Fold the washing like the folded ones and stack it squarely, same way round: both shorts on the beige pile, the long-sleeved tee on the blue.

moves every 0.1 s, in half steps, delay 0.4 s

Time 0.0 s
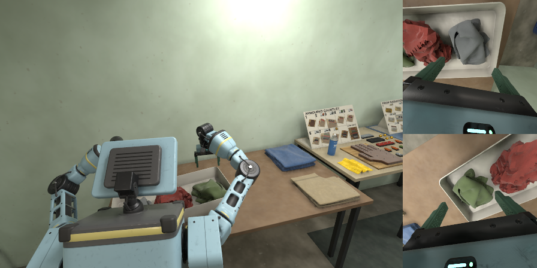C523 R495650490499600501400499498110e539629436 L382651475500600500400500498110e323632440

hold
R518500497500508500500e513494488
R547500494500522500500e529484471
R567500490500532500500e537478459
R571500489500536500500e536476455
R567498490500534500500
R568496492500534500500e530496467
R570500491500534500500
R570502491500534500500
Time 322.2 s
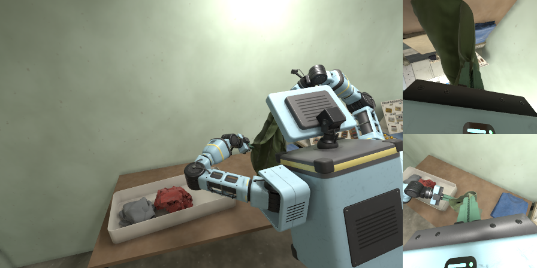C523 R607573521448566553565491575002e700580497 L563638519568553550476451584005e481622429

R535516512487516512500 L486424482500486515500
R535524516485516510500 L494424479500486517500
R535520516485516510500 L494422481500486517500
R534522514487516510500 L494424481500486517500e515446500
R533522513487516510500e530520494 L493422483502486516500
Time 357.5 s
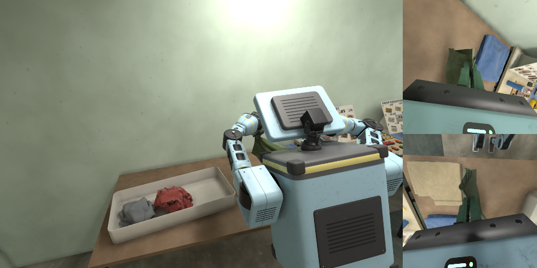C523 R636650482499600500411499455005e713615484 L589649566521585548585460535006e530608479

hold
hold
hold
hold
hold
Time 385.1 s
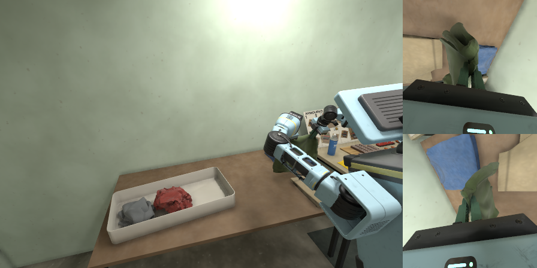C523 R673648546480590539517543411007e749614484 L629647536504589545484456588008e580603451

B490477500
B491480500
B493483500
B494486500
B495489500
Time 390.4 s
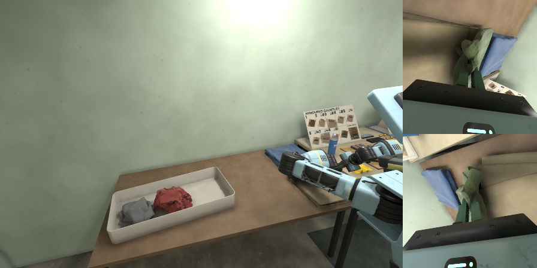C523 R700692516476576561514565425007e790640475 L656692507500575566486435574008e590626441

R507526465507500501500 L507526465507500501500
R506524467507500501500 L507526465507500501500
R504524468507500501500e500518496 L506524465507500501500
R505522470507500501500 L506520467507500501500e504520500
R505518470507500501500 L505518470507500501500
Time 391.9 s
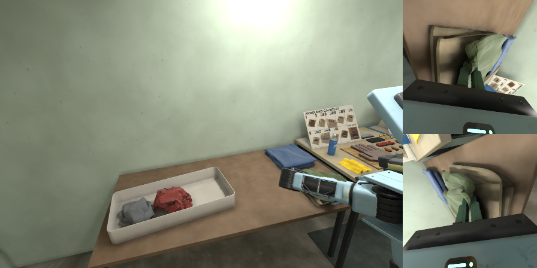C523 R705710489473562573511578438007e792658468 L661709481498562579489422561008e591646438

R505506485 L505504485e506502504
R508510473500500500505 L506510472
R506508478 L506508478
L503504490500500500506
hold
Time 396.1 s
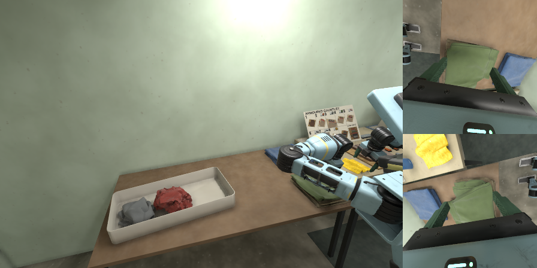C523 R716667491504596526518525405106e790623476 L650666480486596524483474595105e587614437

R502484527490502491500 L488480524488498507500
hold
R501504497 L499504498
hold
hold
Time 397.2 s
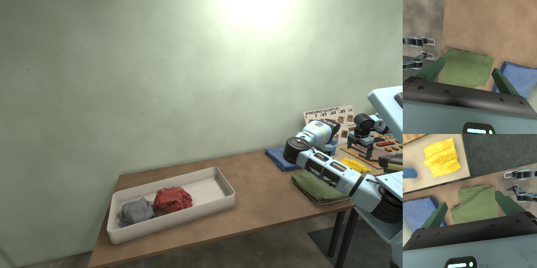C523 R717658502517598512518509402110e782611477 L646657490479597507482489598110e595608442

hold
B500501500
B500503500
B500504500
R498500501 B501506500
B501507500
B501508500
B501509500
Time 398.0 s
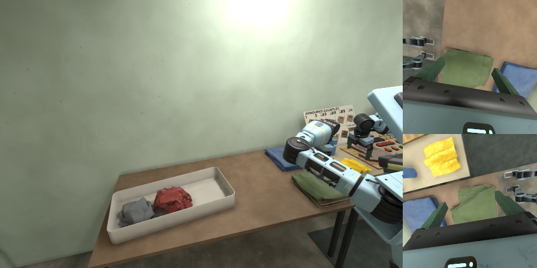C523 R716658502517598512518509402110e781611477 L645657490478597507482489598110e594609442

B501511500
B501512500
B501514500
B502515500
B502516500
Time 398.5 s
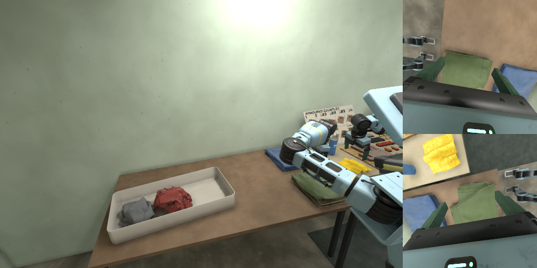C523 R712658502517598512518509402110e776611477 L640657490478597507482489598110e589609442

B502517500
B502518500
B502520500
B502521500
B502522499
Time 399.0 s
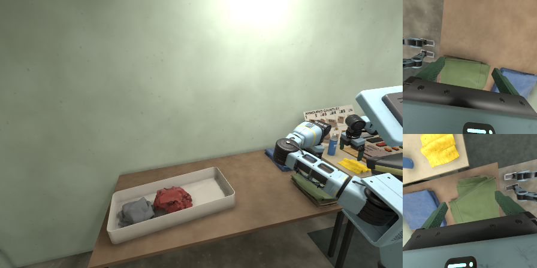C523 R703659501517598512518509402110e768611476 L632657489478597507482489598110e581609441

B502523499
B502525500
B502526500
B503527500
B503528500
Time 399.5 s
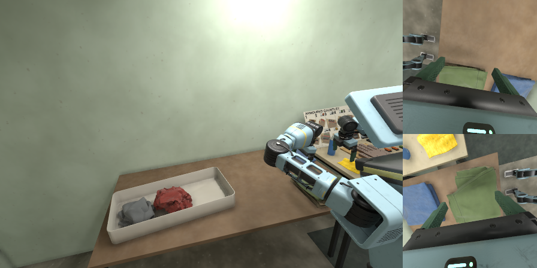C523 R692658500517598512518509402110e757611475 L621657488479597507482489598110e570609440

B503529500
B503529500
B503530500
B503532500
B503533500
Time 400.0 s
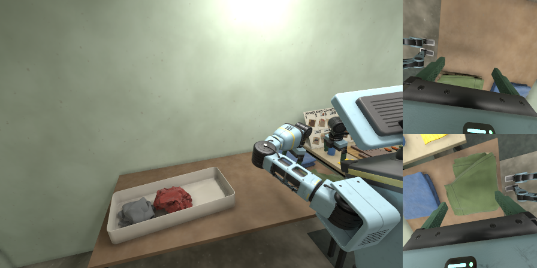C523 R677659499517598512518509402110e742611474 L606657487478597507482489598110e555609439

B503534500
B504534500
B504535499
B504536499
B503536500
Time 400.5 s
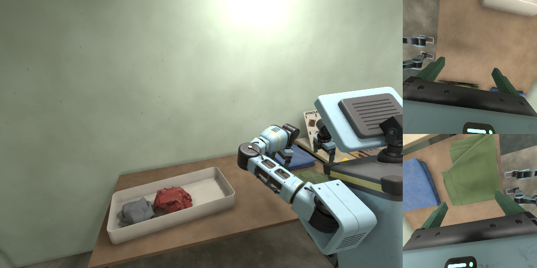C523 R660658498517598512518509402110e725611472 L589657486479597507482489598110e538609438

L497500499 B503537500
B504538500
B504538500
B504539500
B504540500
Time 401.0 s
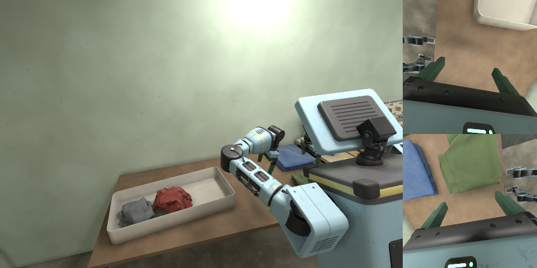C523 R641658496517598512518509402110e706611471 L569657484479597507483489598110e518609436

B504540500
B504540500
B504540500
B504541499
B504541499
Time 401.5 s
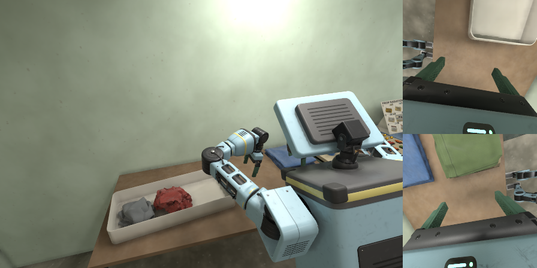C523 R620658495517598512518509402110e685611469 L548657483479597507483489598110e497609435

B504542500
B504542500
B504542500
B504542500
B505542500
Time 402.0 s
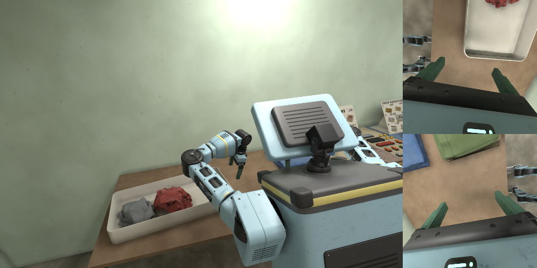C523 R598658493517598512517509402110e663611467 L526657481479597507483489598110e475609433

B505542500
B504542500
B504542500
B504541499
B504541499
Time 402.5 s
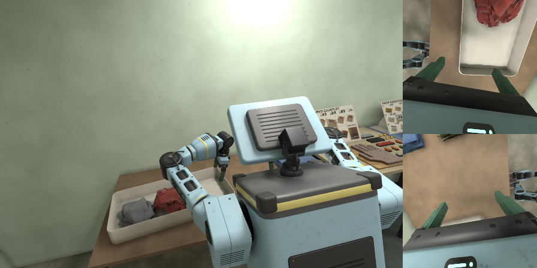C523 R575658491517598512517509402110e640611466 L504657480479597507483489598110e452609432

B504542500
B504541500
B504541500
B504541500
B504540500
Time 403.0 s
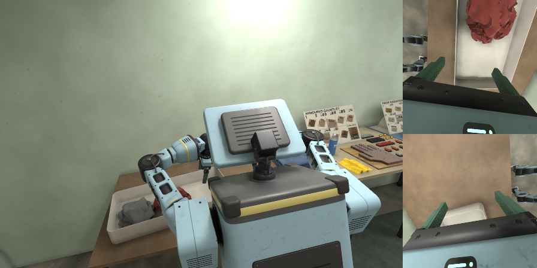C523 R553659490517598512517509402110e618611464 L481657478478597507483489598110e430609430

B504539500
B504539500
B504539499
B504538499
B504537500
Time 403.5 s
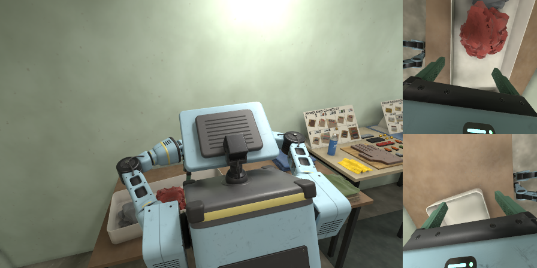C523 R531658488517598512517509402110e596611462 L459657476479597507483489598110e408609428

B504536500
B503536500
B503536500
B503535500
B504534500
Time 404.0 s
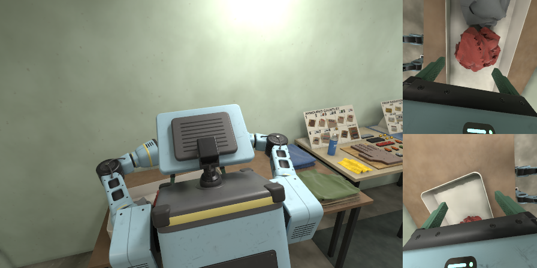C523 R511658487517598512517509402110e576611461 L439657475479597507483489598110e388609427

B504533500
B503532500
B503531500
B503530500
B503529499
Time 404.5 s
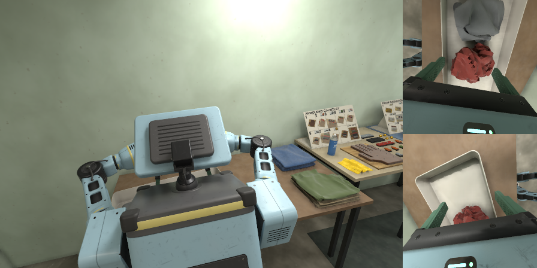C523 R492658485517598512517509402110e557611460 L421657474479597507483489598110e369609426

B503528499
B503527500
B502526500
B502525500
B502524500
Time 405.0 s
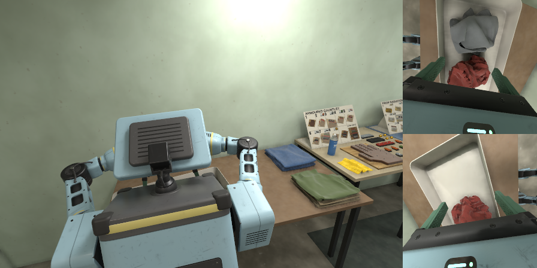C523 R476658484517598512517509402110e541611458 L405657473479597507483489598110e353609425

B503523500
B503522500
B502520500
B501519500
B501518500
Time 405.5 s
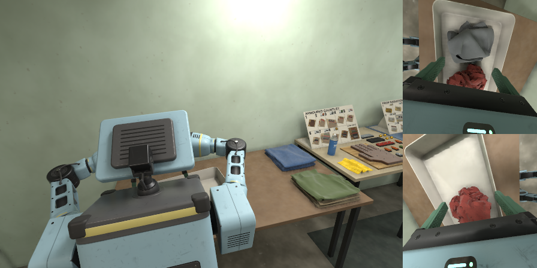C523 R463658483517598512517509402110e528611457 L391657471479597507483489598110e340609424

B502517500
B502515500
B502514500
B501513500
B501511500
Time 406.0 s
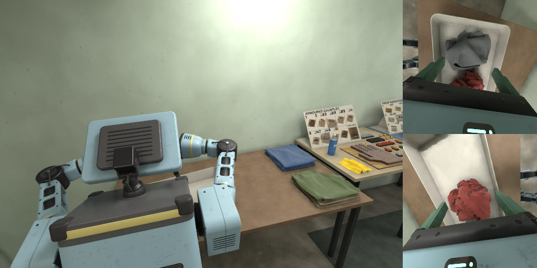C523 R453658482517598512517509402110e518611456 L381657471479597507483489598110e330609423

B501510500
B501509500
B501507500
B501506500
B500505500
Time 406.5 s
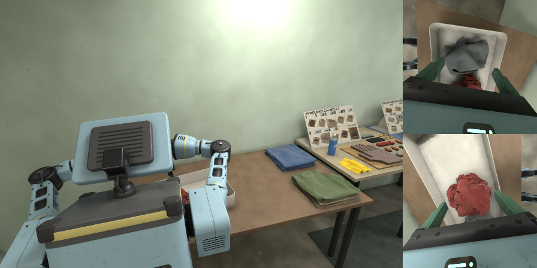C523 R446658482517598512517509402110e511611456 L375657470479597507483489598110e323609423

B500503500
B500502500
hold
hold
hold
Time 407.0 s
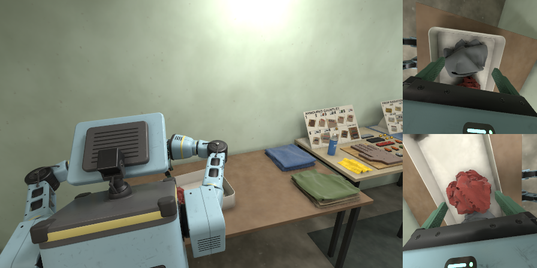C523 R443658482517598512517509402110e508611456 L372657470479597507483489598110e320609422

L489532489496496501484
L479564480492490501467
L471582477490488502500
L471578477490488502468
L470578473490488502500
L471572477490490502500e483530490
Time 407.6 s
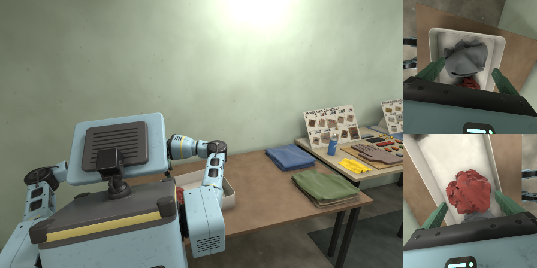C523 R443658482517598512517509402110e508611456 L370662469478597505481491598099e318612422

L481546486
L493516494498498501500
hold
hold
hold
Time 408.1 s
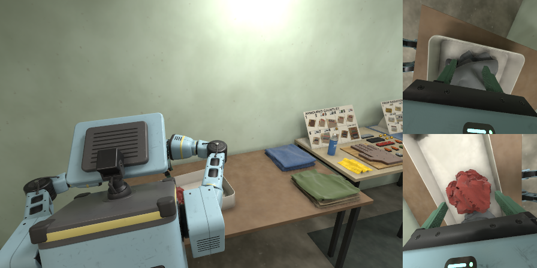C523 R443658482517598512517509402110e508611456 L362682463476597493471500596060e314621420

hold
L500520500499486503503
L500540496497472503495
L500550494497466503500
L499548496498466505494
L498548494498466505500
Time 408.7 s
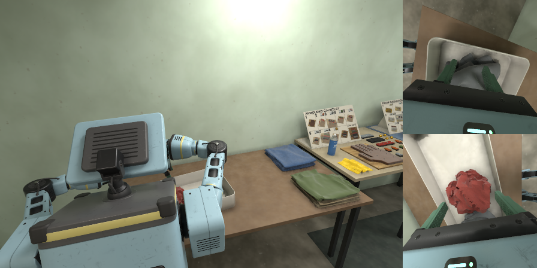C523 R443658482517598512517509402110e508611456 L362683462476597493470499595061e314622420

L499548492497466503497
L499550492497466503500
L500550494496466506500e511524506
L500548494498466505500
L501544493497470503500
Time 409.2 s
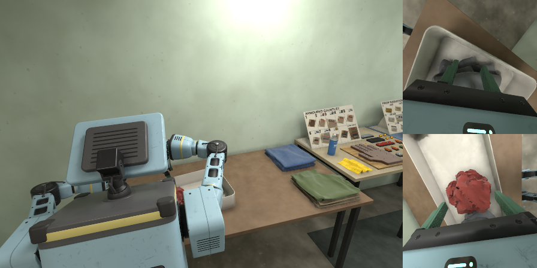C523 R443658482517598512517509402110e508611456 L362696461476596483442500581049e317630422

L500528496498480501500
L502510499500494500503
hold
L500500500500500500494
hold
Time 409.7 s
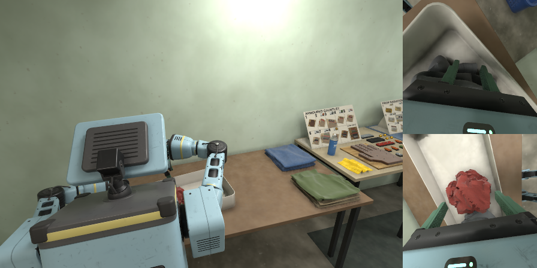C523 R443658482517598512517509402110e508611456 L362708459479594473421500561049e319636423

hold
hold
hold
hold
L502498499
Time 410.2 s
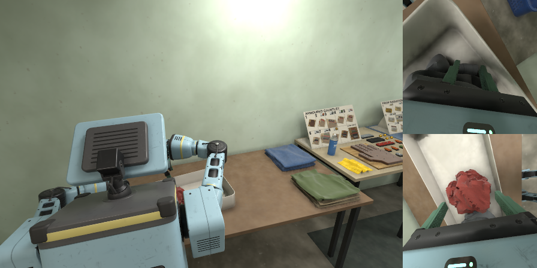C523 R443658482517598512517509402110e508611456 L362709459479594473420500559046e319636423

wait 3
L501512504500494500500
L503524507498488501500
L503530507498484501500
L502528506500484500500
L501526504
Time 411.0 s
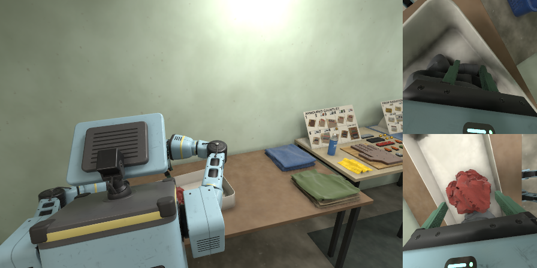C523 R443658482517598512517509402110e508611456 L362708459479594473419500559046e320637423

L500526500
L502524499
L502522499
hold
L500506500
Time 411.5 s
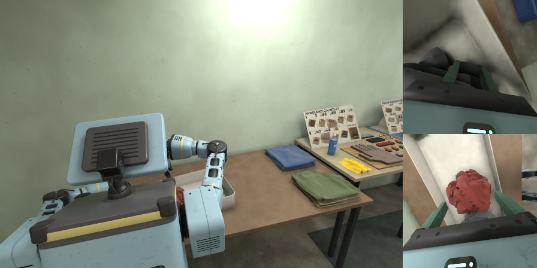C523 R443658482517598512517509402110e508611456 L363716461482594470413500550046e322641424

L500504500501498502500
hold
L498504501
hold
hold
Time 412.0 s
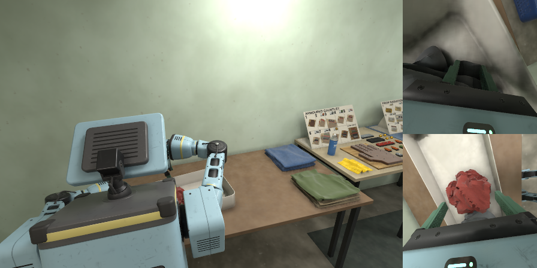C523 R443658482517598512517509402110e508611456 L363719460483594470413500550046e323643424

L498504501500500500495
hold
L498504501501500502500
hold
hold
L498504501501500502495
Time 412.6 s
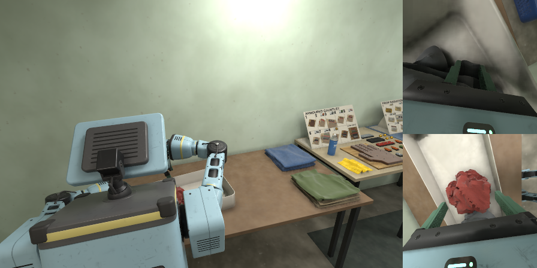C523 R443659482517598512517509402110e508611456 L363719460483594469413500550041e323643424

hold
L496504500501500502494
hold
hold
L498504501500500500495
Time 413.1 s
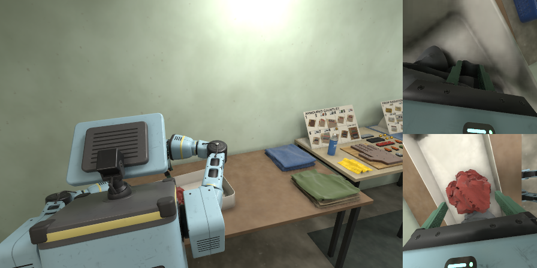C523 R443658482517598512517509402110e508611456 L363719460482594470413500550037e323643424

hold
L496504501501498502497
L496504501501498502494
hold
L497504499500500500494
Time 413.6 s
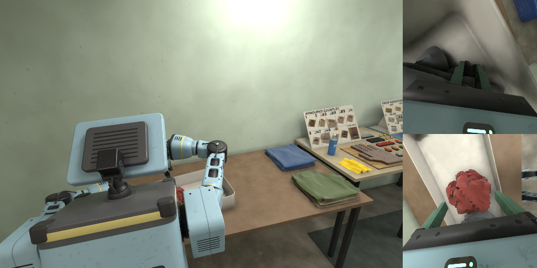C523 R443658482517598512517509402110e508611456 L363719460483594470414500550027e323643424

Le501494502
hold
L497504499501500502500
L497504499
L497504499501500502495
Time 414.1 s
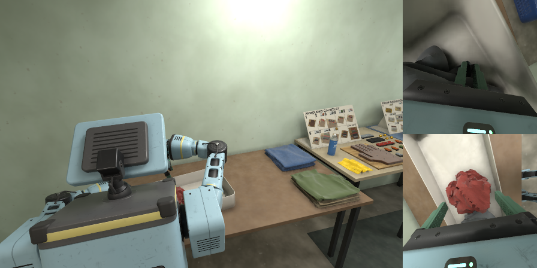C523 R443658482517598512517509402110e508611456 L363719460483594470413500550016e323643424

hold
hold
hold
L498504501500500500496
hold
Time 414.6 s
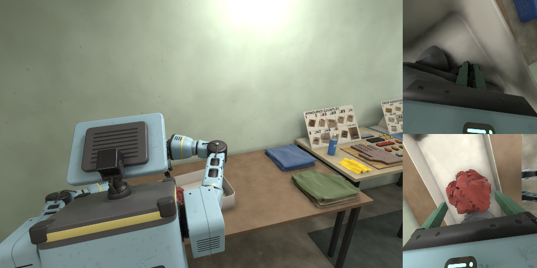C523 R443658482517598512517509402110e508611456 L363719460482594470413499550012e323642424

L497504499
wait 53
R502500499499500503500 L498482501
R505498496497502508495 L500462500
R506496493496502510500 L502448499498500501495
R506498493497502510500 L504448500
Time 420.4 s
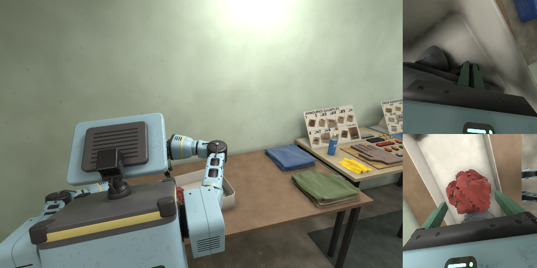C523 R443658482517598512517509402110e508611456 L363719460482594470413499550006e323642424

R504498494497502510500 L503448501500500500500
R505496496496502510495 L501448502
R505496496495502509500 L501448502
R507498495497502508500 L503448501e496468501
R507498495496500512500 L503446503505504496500
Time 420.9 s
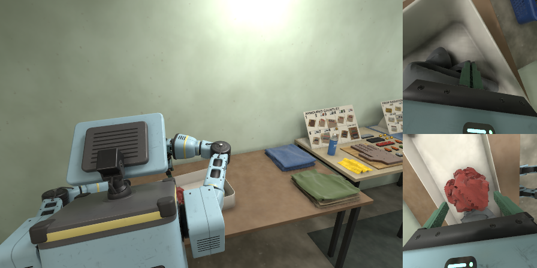C523 R444658480509599510515508401105e513612455 L364707461482594470413499550003e321637424

R507496497497502514497 L503442507510508494500
R508496499497502514507 L503440507511508491500
R506498500495502515500 L502440510511508491500
R506500500496500517500 L502440510513510490500
R506500500498502516496 L501442508513510490500
